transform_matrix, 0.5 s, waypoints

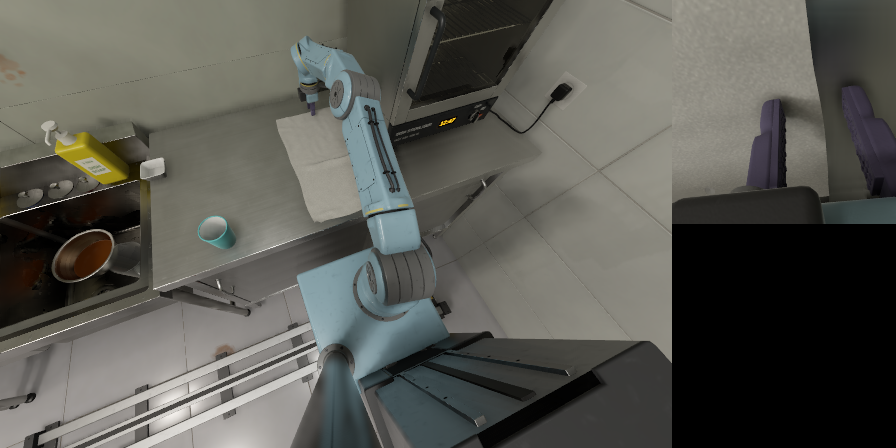R 766 -32 18, -1 0 -100, 100 1 -1, 34. Camera -2 162 608, 42 -16 -90, -36 -93 0
matrix: -0.008 1.000 -0.006 0.766 1.000 0.008 -0.002 -0.032 -0.002 -0.006 -1.000 0.018; gripper: 0.034

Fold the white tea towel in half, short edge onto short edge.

matrix: -0.008 1.000 -0.006 0.766 1.000 0.008 -0.002 -0.032 -0.002 -0.006 -1.000 0.012; gripper: 0.028
